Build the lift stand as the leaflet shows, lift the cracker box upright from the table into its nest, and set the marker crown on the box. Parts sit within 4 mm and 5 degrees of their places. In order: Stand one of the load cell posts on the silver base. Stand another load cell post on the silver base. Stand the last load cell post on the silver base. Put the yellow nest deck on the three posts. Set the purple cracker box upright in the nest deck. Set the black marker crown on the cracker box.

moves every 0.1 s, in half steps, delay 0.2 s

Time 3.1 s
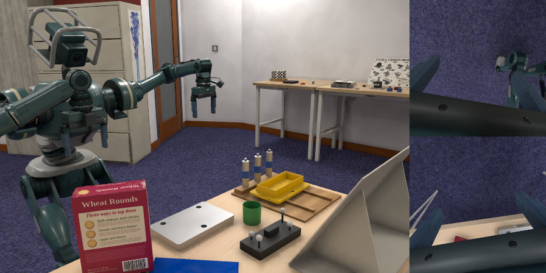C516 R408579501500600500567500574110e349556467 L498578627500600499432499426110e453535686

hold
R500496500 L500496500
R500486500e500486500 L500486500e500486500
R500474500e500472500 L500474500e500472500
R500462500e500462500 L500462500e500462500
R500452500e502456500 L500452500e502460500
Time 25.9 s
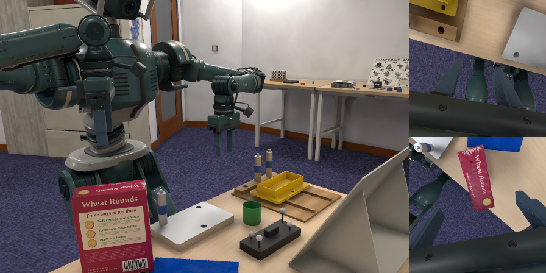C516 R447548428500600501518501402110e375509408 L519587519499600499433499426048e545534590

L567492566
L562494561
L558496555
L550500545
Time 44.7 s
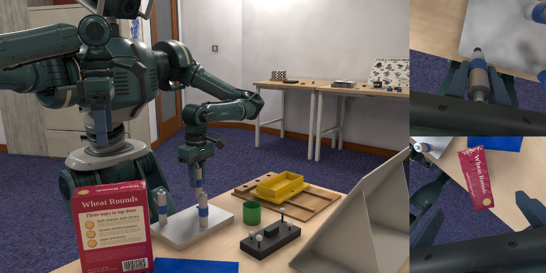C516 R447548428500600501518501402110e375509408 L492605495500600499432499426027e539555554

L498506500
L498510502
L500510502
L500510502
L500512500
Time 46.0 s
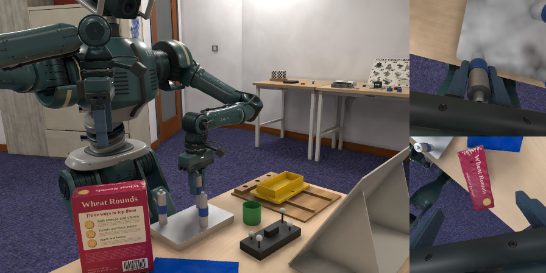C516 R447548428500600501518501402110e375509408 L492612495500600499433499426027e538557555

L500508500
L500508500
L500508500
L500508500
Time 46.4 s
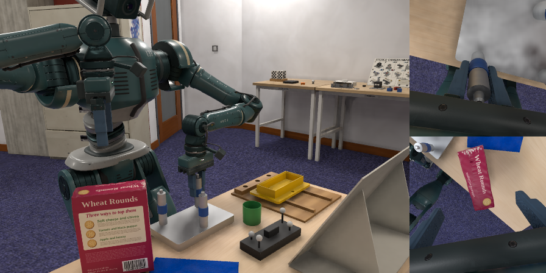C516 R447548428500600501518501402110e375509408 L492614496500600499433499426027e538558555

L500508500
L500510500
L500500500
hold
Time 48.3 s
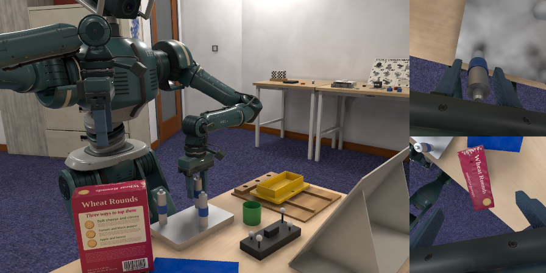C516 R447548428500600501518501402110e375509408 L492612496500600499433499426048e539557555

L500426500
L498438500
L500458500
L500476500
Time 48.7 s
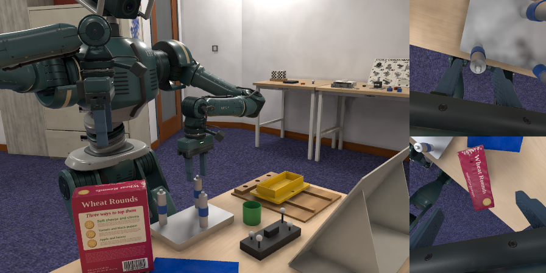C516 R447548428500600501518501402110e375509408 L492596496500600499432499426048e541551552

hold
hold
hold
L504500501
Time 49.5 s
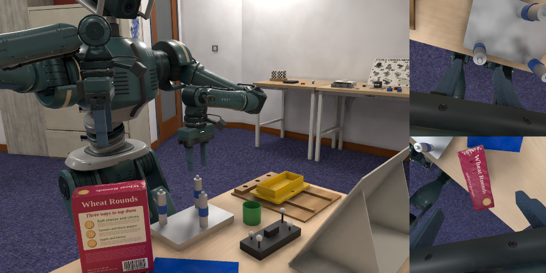C516 R447548428500600501518501402110e375509408 L494592496500600499432499427048e542550553

L540498516500520500504
L550498522500528500500
L556498525500532500509
L563498528500534500500e513468563
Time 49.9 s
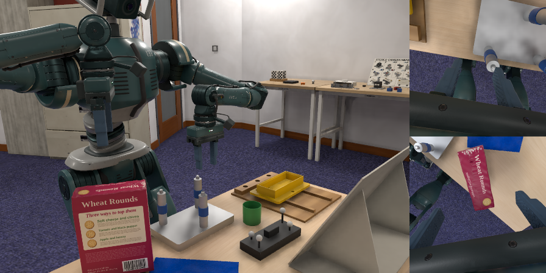C516 R447548428500600501518501402110e375509408 L503591500499600499421499438052e545546562

L570498531500536500505
L572498532500538500500
L572498532500538500505
L570496531500538500500
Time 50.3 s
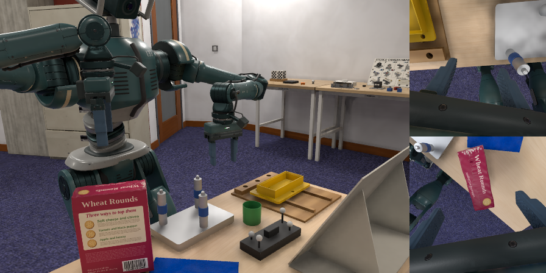C516 R447548428500600501518501402110e375509408 L517591507499600499408499461063e546540576

L572496530500538498506
L570498531500536498500
L572498530502538500505
L572498530500538500500
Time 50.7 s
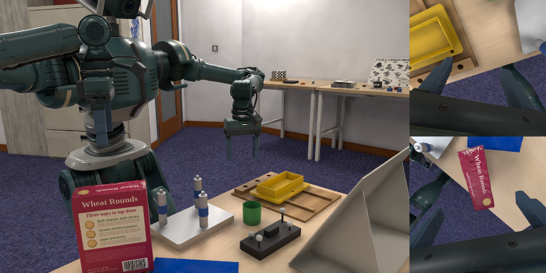C516 R447548428500600501518501402110e375509408 L533590513499600499401499488074e545535588

L570498531500538500505
L563498528500536500500
L558498525500536498505
L552500522500538498500
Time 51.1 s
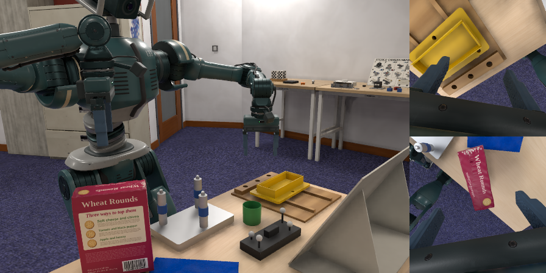C516 R447548428500600501518501402110e375509408 L547590520498600500401498516084e543532595

L547504521500538500505
L539512519500538500500
L531520514500538498505
L525528511502536498500
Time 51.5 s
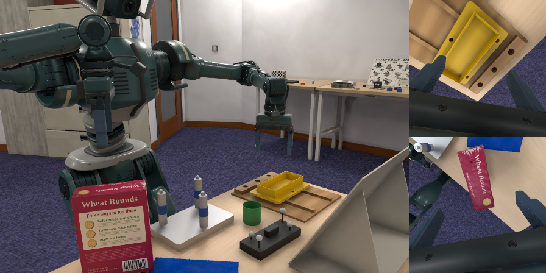C516 R447548428500600501518501402110e375509408 L558591524498600500410499544094e542531598

L518532509502532500500
L511534504500528500500e502500498
L507534503500524500500
L504526501500516500500
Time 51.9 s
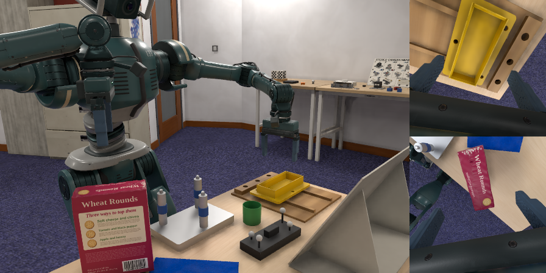C516 R447548428500600501518501402110e375509408 L562598526499600501424499565099e542532598

L500522500500510500500
L500514500500506498500
L500508500
hold
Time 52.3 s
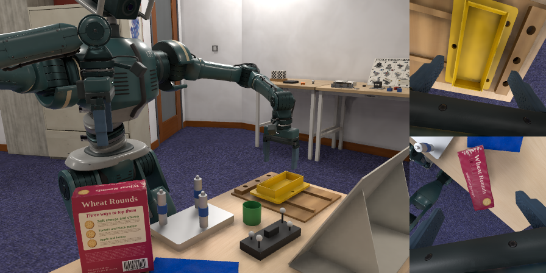C516 R447548428500600501518501402110e375509408 L562603526499600501430499571099e542533597

hold
hold
L500508500
L502516502
L502528502
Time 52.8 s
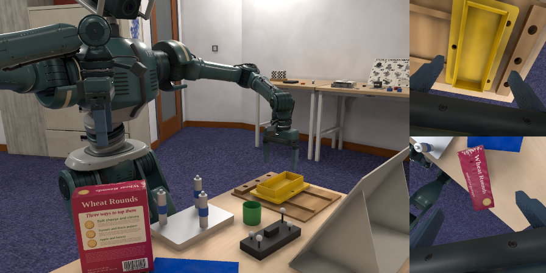C516 R447548428500600501518501402110e375509408 L562603526499600501430499571099e542533597

L502540500
L502550498
L502552500
L502544502
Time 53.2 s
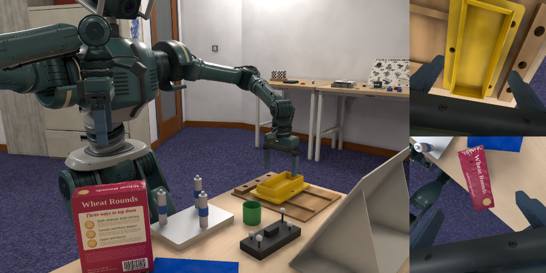C516 R447548428500600501518501402110e375509408 L563612526499600501430499571099e542536596

L502532500
L500522500
L500514500
L500506500
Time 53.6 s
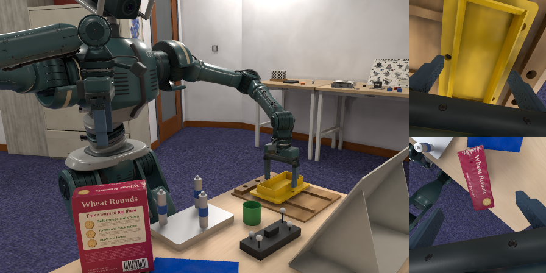C516 R447548428500600501518501402110e375509408 L563619526499600501430499571099e542539594

hold
L500500500500500500460
L500500500500500500460
L500500500500500500460
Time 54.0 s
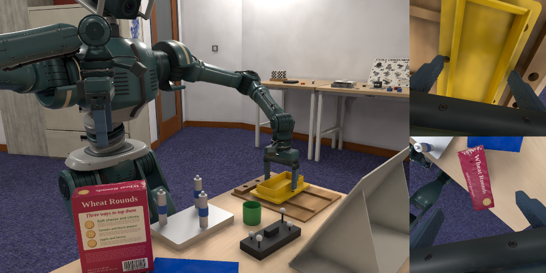C516 R447548428500600501518501402110e375509408 L563620526499600501430499571097e542539594

L500500500500500500460
L500500500500500500460
L500500500500500500490
L500500500500500500490
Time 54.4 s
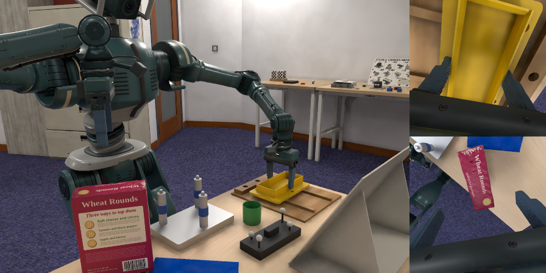C516 R447548428500600501518501402110e375509408 L563620526499600501430499571074e542539594

L500500500500500500490
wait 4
L500494500
L500484500
L500468500
L500454500
L500436500
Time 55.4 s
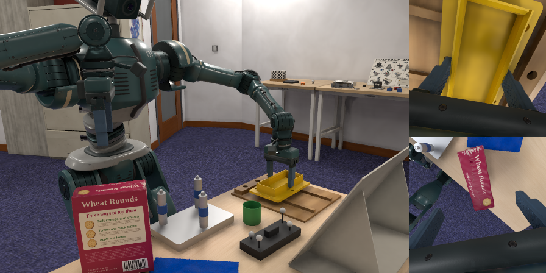C516 R447548428500600501518501402110e375509408 L563617527499600501430499571074e542538595

L498424500
L496416499
L491414494
L483420487
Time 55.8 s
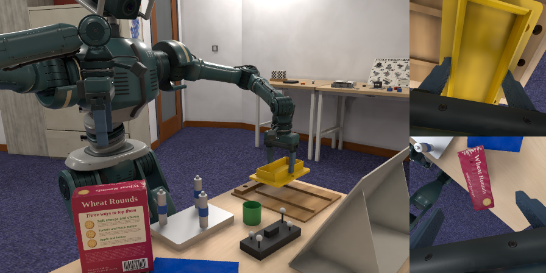C516 R447548428500600501518501402110e375509408 L562602526500600500430499571074e542533598

L476430482e507478493
L464444475
L455456468
L442468459
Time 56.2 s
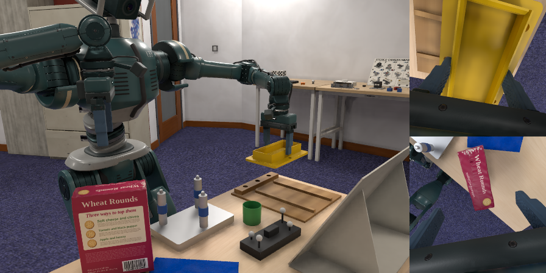C516 R447548428500600501518501402110e375509408 L557587523500600501430499571074e543529597

L435476452
L426486448
L421496445
L419500443
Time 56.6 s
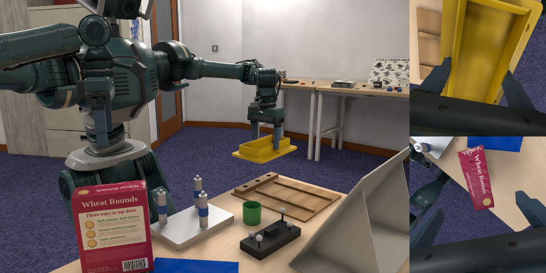C516 R447548428500600501518501402110e376509408 L543581513500600501430499571074e546530588

L419500443
L419498443e507510423
L417498444
L419498445
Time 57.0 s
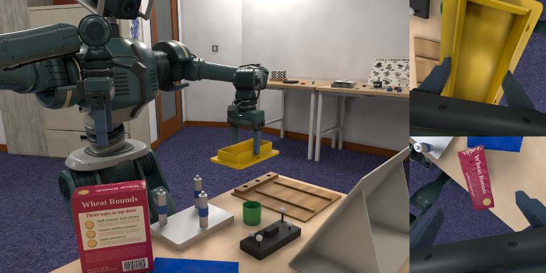C516 R447548428500600500518501402110e376509408 L526582500500600501430499571074e548533572

L417500446
L421498445
L424498446
L430498449
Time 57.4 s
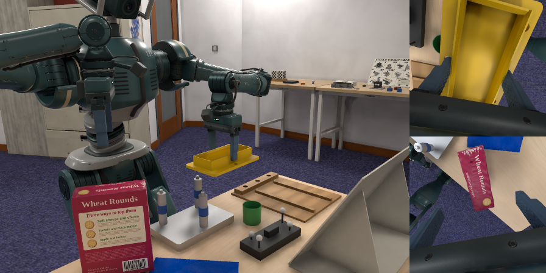C516 R447548428500600501518501402110e375509408 L508582488500600501430499571074e546536552

L435500454
L445500462
L455504470e479500455
L467516476
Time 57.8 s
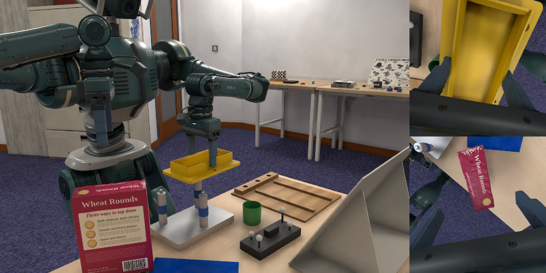C516 R447548428500600500518501402110e375509408 L494582478500600501430499571074e540538536

L476526482
L486530491
L493528495
L498520498
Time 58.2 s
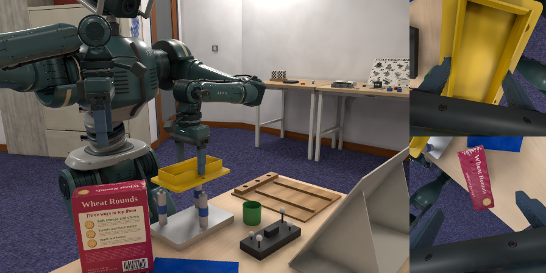C516 R447548428500600501518501402110e375509408 L489587474500600501430499571074e537540531

L500512500
hold
hold
hold
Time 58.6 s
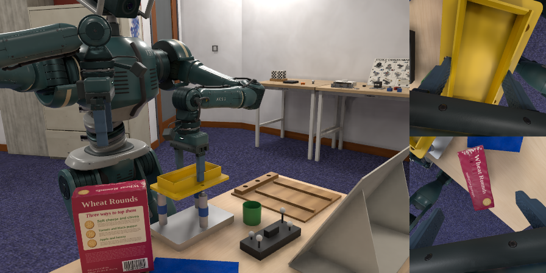C516 R447548428500600501518501402110e375508408 L488591474499600501430499571074e537542531

L500500500
L500504502
L498508502
L498508500
L500506500
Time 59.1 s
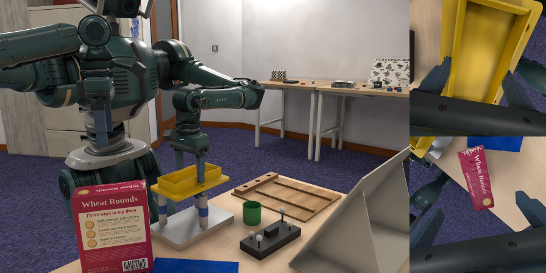C516 R447548428500600501518501402110e375508408 L488592474500600501430499571074e537543532

L500506500
L500506500
L500504500
L500504500
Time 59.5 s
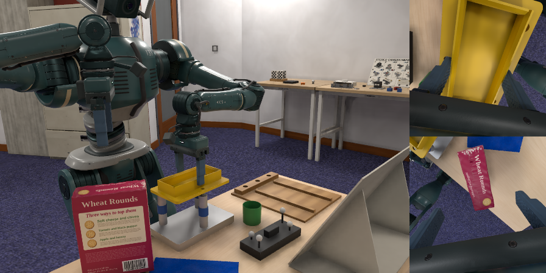C516 R447548428500600501518501402110e375508408 L488593474499600501430499571074e536543532

L500504500
L500506502
L500506502
L500504500
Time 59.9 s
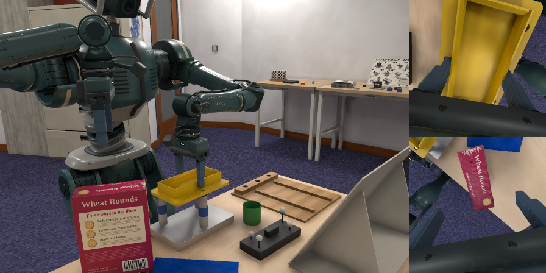C516 R447548428500600501518501402110e375508408 L488595474499600500430499571074e536544532

L500504500
L498506500
L498508502
L500498500
hold
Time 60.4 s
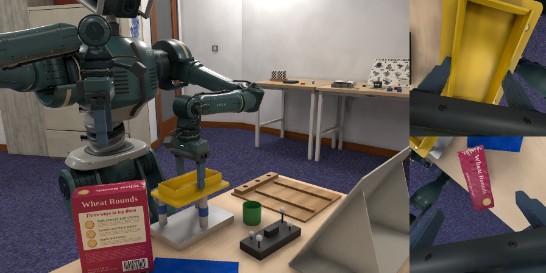C516 R447548428500600500518501402110e375508408 L488595474499600501430499571074e536544532

hold
hold
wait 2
L498500502500500500518
hold
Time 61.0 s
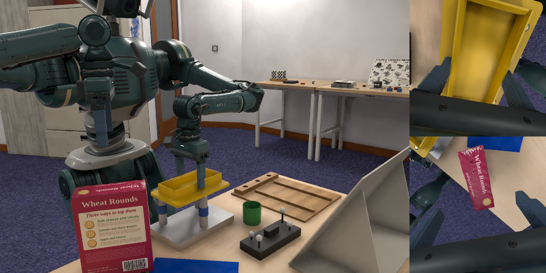C516 R447548428500600501518501402110e375508408 L488595474499600501430499571074e536544532

hold
hold
hold
L500492500
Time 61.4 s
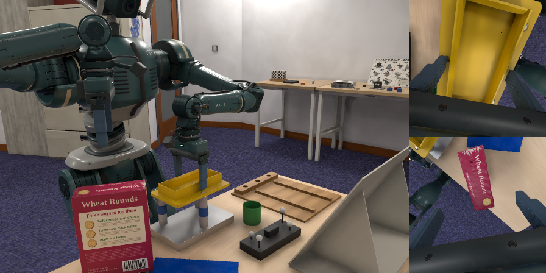C516 R447548428500600501518501402110e375508408 L488595475500600500430499571092e536544532

L500480500
L500462500
L500450500
L500450500
L500454498
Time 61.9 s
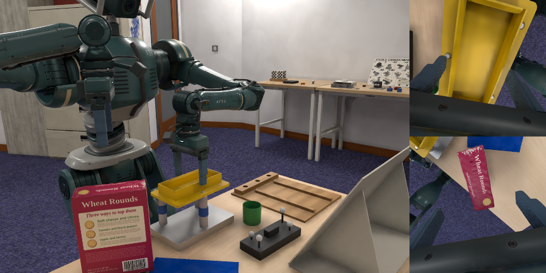C516 R447548428500600501518501402110e375508408 L488590475499600500430499571092e537541531

L500468500
L500480500
hold
hold
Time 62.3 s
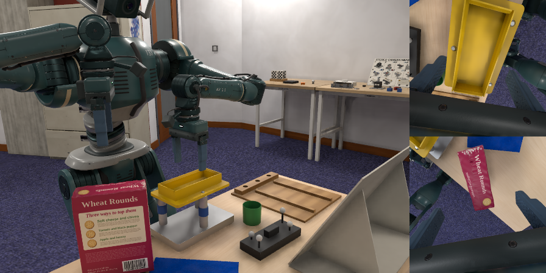C516 R447548428500600501518501402110e375508408 L488581475499600500430499571092e537538530

hold
R500504500500500500495 L505500497500500502492
R500512500500500500491 L515498493500500500483
R500522500 L528496488500500500500
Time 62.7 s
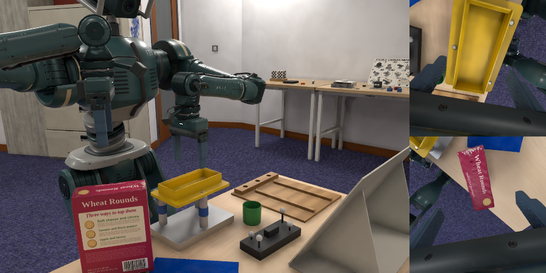C516 R447548428500600501518501402110e375509408 L488580474499600501430499571091e537538530

R500532500500500500495 L541496483500502500489
R500544500 L558494476
R500556498500500500496 L573492469500502500491
R500568498 L583490467500504500500
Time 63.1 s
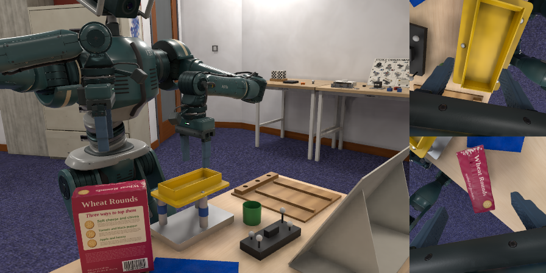C516 R447554428500600500518501402096e375511408 L495580471499600501431499572066e539536532

R498576498500498500495 L589488465498504500491
R498578500 L592488463
R500574500 L590490463500502498496
R500566500 L583492465
